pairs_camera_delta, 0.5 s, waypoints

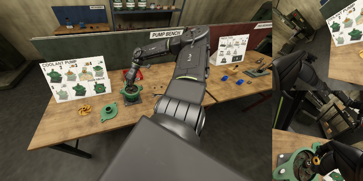R -33 -43 637, -8 63 77, -54 62 -57, 20, tips 12 21 104, 20 54 105, 5 53 105, -8 36 47, -18 35 42. L -476 108 298, 0 68 74, 83 42 -38, 81, tips 13 10 103, 18 -89 104, 3 -90 105, -11 -90 102, -24 -88 86. Base. Head -56 48. Camera 598, 0 -67 -74

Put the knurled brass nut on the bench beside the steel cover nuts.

R: position x=+79 y=-44 z=+32 rotation rx=-1.7 ry=+21.3 rz=+21.3 grip=-15 thumb thumb_x=+1 thumb_y=+15 thumb_z=-4 index index_x=-1 index_y=-6 index_z=-1 middle middle_x=+0 middle_y=-7 middle_z=-3 ring ring_x=+0 ring_y=+0 ring_z=+0 little little_x=+0 little_y=+0 little_z=+0 | L: position x=+0 y=+0 z=+0 | base forward=+0 left=+0 turn_left=+0.0 | head pan=+0.1 tilt=+0.0
